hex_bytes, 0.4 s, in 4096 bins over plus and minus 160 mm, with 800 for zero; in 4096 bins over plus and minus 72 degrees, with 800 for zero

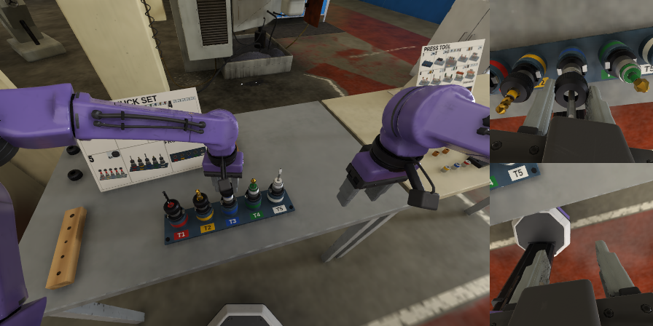R 247 367 228, 0 100 1, 98 0 19, 59. L -53 465 320, 0 100 0, 100 0 -6, 40. Base. Head 0 49. Camera 1471, 0 75 66, 100 0 0

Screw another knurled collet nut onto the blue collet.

8008008008008008005EB7F87FE879800800800AF2800800800800800
